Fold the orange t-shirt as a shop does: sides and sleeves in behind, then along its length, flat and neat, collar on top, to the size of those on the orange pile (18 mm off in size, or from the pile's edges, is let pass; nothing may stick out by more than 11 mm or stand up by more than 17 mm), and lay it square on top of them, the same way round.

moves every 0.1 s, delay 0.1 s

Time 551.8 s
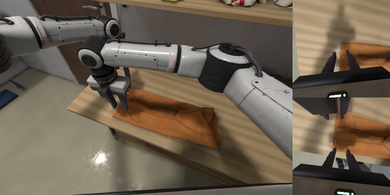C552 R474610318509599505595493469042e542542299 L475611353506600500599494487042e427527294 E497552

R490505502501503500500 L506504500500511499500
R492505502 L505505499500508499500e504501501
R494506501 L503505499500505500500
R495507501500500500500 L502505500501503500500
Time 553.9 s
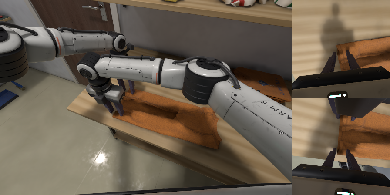C552 R468623320509600503594493466042e533548295 L478623352507600498594493466042e433531295 E497552

R501507501499500500500 L500507500e504501501
R500506501 L500507500e503501500
R500505500499500501500 L500505500e502501500
R501503500 Le501500500
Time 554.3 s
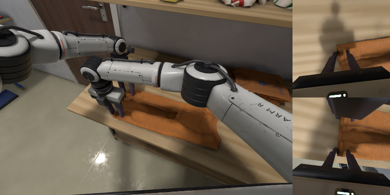C552 R468626320508600502594493466042e533550294 L478627352507600498594493466042e435532295 E497552

R501501500500500500494 L500500500500500500494
R501501499500500499500 L501501499
R502501499500500499488 L502501499500500499488
R503500499499500499500 L504500499499500499500
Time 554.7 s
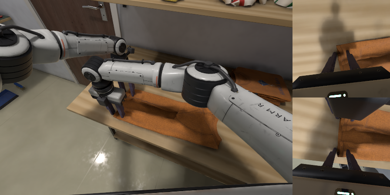C552 R468627320508600501594493466040e533550294 L478627352507600498594493466042e435531295 E497552

R504500499499500499492 L504500499499500499491
R504501499500500499500 L504501499
R503501499500500499495 L503501498500500499490
R503500499 L503500498500500499490
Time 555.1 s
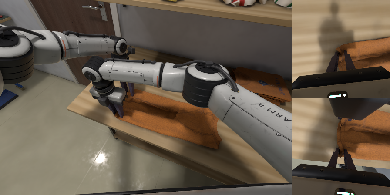C552 R470627320510600500594491466022e534550295 L480627352508600497594491466024e435532295 E497552

R503501499499500499493 L502500499500500499497
R504501499 L503501499499500499500
R503501498500500499497 L504501499499500499495
R503501498500500498500 L504500499
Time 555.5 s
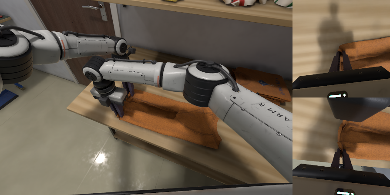C552 R471627319511599500593490466010e534550295 L481627351510599497594489466012e435532295 E497552

R503501499 L503500499500500499500
L502501500
L501501500500500499500
R501501500
